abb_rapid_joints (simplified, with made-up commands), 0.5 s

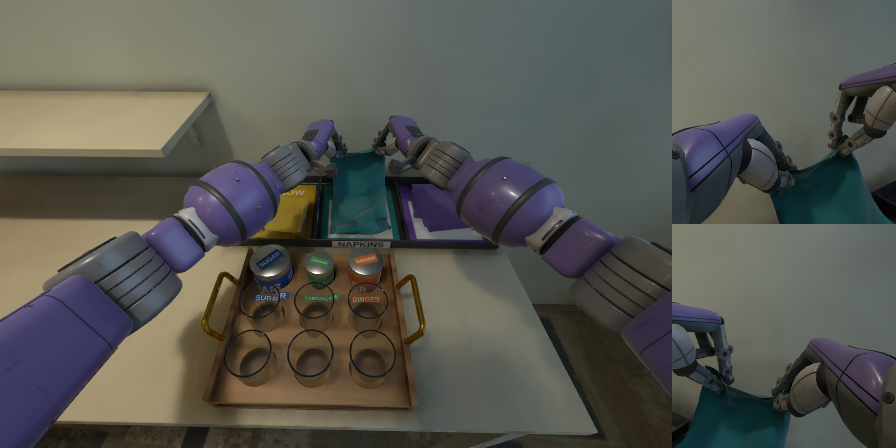R joints 87 28 -63 66 10 -16 69, 772 -102 949, 58 37 -72, 77 2 64, 0, tips 14 37 125, 23 50 125, 7 51 126, -10 43 56. L joints 86 13 -59 56 5 -15 67, 773 -10 939, 55 -45 -71, -77 5 -63, 0, tips 14 -36 125, 24 -47 125, 7 -49 126, -10 -43 56. Torso joints 413. Base. Head 0 46. Camera 173 0 1295, 70 0 -72, 0 -100 0
T_ROB_R: MoveAbsJ [86.8,28.5,-62.8,65.8,9.6,-15.9,69.3], v10, fine, tool0;
T_ROB_R: g_MoveTo 0.0;
T_ROB_R: Set_thumb [14.4,37.3,125.2];
T_ROB_R: Set_index [23.4,49.5,125.4];
T_ROB_R: Set_middle [7.2,50.8,126.1];
T_ROB_R: Set_ring [-10.0,43.0,55.6];
T_ROB_L: MoveAbsJ [86.1,13.3,-59.3,56.1,5.0,-15.0,67.5], v10, fine, tool0;
T_ROB_L: g_MoveTo 0.0;
T_ROB_L: Set_thumb [13.6,-36.3,125.5];
T_ROB_L: Set_index [23.5,-47.0,124.6];
T_ROB_L: Set_middle [7.1,-48.6,126.3];
T_ROB_L: Set_ring [-10.0,-42.8,55.6];
Set_torso [413.2];
Set_base [0.0,0.0,0.0];
Set_head [0.1,45.8];

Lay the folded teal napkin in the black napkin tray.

T_ROB_R: MoveAbsJ [90.6,34.0,-71.5,73.6,19.1,-22.5,71.5], v80, fine, tool0;
T_ROB_R: Set_thumb [16.6,53.1,119.8];
T_ROB_R: Set_index [21.4,42.4,123.4];
T_ROB_R: Set_middle [5.9,42.8,121.7];
T_ROB_R: Set_ring [-10.0,42.6,55.6];
T_ROB_L: MoveAbsJ [87.1,17.7,-64.9,64.8,14.4,-23.8,67.1], v80, fine, tool0;
T_ROB_L: Set_thumb [16.7,-53.8,119.8];
T_ROB_L: Set_index [22.1,-41.9,122.4];
T_ROB_L: Set_middle [5.8,-41.7,122.6];
T_ROB_L: Set_ring [-9.9,-42.2,55.9];
Set_torso [412.4];
Set_base [-0.1,0.1,0.0];
